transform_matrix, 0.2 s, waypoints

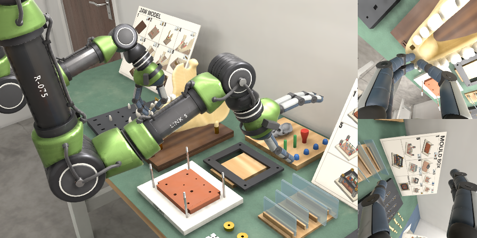R 587 -335 261, 86 -18 -48, 49 -1 87, 126, tips 0 -75 146, 12 74 147, -12 74 147. L 485 160 150, -8 2 -100, 72 -69 -7, 3, tips 0 8 143, 12 -13 146, -12 -12 145. Base. Camera -93 -938 809, 45 74 -49, 82 -57 -10
right matrix: 0.157 0.489 0.858 0.587 0.984 -0.007 -0.176 -0.335 -0.080 0.873 -0.482 0.261; gripper: 0.126; thumb: 0.000 -0.075 0.146; index: 0.012 0.074 0.147; middle: -0.012 0.074 0.147
left matrix: 0.692 0.717 -0.079 0.485 0.720 -0.693 0.018 0.160 -0.042 -0.070 -0.997 0.150; gripper: 0.003; thumb: 0.000 0.008 0.143; index: 0.012 -0.013 0.146; middle: -0.012 -0.012 0.145
base: 0.000 0.000 0.000

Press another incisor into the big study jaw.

right matrix: 0.151 0.493 0.857 0.586 0.986 -0.009 -0.168 -0.334 -0.075 0.870 -0.488 0.261
left matrix: 0.692 0.717 -0.079 0.485 0.720 -0.693 0.016 0.161 -0.043 -0.068 -0.997 0.159; gripper: 0.002; index: 0.012 -0.013 0.147; middle: -0.012 -0.011 0.145
